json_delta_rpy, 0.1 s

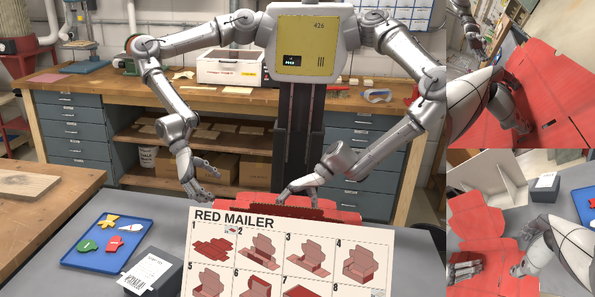R 585 -237 967, -18 78 -60, 92 -7 -37, 71, tips 11 7 134, 25 95 135, 7 95 135, -11 95 131. L 525 24 858, 33 -2 -94, -9 99 -5, 85, tips 10 1 133, 23 -100 135, 7 -101 135, -12 -102 131. Base. Camera 1538 17 1568, -88 -21 -43, -23 97 -1

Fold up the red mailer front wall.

{"right": {"position": {"x": -5.0, "y": -1.0, "z": 2.0}, "rotation": {"roll": -3.3, "pitch": 0.4, "yaw": 2.4}, "grip": 0.73, "thumb": {"thumb_x": 0.8, "thumb_y": 1.8, "thumb_z": 0.0}, "index": {"index_x": 0.0, "index_y": -1.9, "index_z": 0.0}, "middle": {"middle_x": 0.0, "middle_y": -1.9, "middle_z": 0.0}, "ring": {"ring_x": 0.0, "ring_y": -2.7, "ring_z": 0.0}}, "left": {"position": {"x": 1.0, "y": 0.1, "z": 0.1}, "rotation": {"roll": 0.0, "pitch": 3.0, "yaw": -0.1}, "grip": 0.80}}
